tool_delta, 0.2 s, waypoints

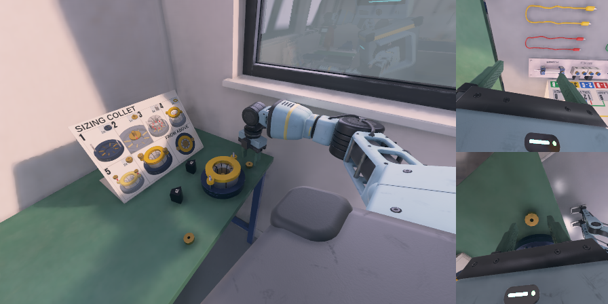R 95 491 583, 0 100 0, 65 0 -76, 60. L -630 235 -277, 0 100 0, -71 0 -71, 110. Base. Head -45 38. Camera 541, 0 62 79, 100 0 0

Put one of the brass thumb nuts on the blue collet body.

R501499524 L500500500 B500500500
